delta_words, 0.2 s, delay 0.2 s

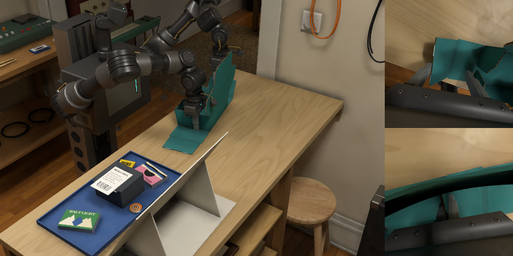R 5 1014 1503, 5 100 -2, -40 0 -91, 2. L 107 959 1788, -1 100 -4, -40 -4 -92, 81. Base. Camera 1879, -1 56 83, 100 1 0

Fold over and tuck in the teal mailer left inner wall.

R right 2 down 10 ccw 1 close 2 L left 2 up 4 near 11 tipnear 1 close 1 B500500500
